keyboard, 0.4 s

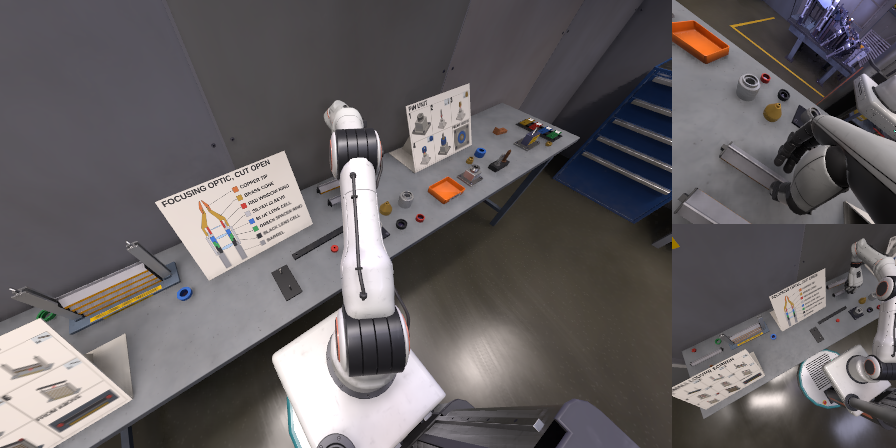R 68 717 759, -10 98 17, 50 20 -84, 24, tips 21 44 177, 34 89 178, 9 89 178, -14 57 94, -30 55 84. Base. Head -34 52. Camera 778, 0 79 62, 100 0 0

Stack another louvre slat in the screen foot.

> f11 w2 x13 thumb 0 5 0 index 0 -3 0 middle 0 -3 0
